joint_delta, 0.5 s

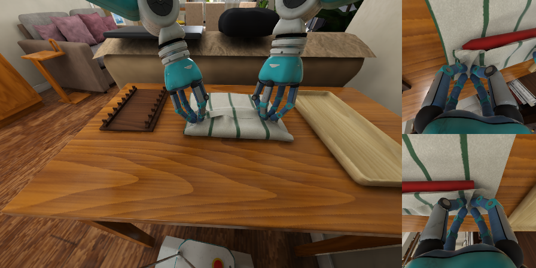R joints 85 30 -93 75 -76 77 7, 456 -105 778, -25 -3 -97, -60 -78 18, 15, tips 0 -15 123, 14 0 123, 0 13 123, -13 0 123. L joints 81 40 -94 91 -70 53 14, 422 71 775, -22 -36 -91, 76 -65 7, 11, tips 0 11 123, 13 0 123, 0 -13 123, -12 0 124. Torso joints 388. Base. Head 10 45. Camera 158 14 981, 70 12 -71, 17 -98 0

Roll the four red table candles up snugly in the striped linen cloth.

R508500506490508512492485t500510500i491500500m500490500r510500501 L508504507496510513495489t500490499i490500500m500512501r512500502 B500500500
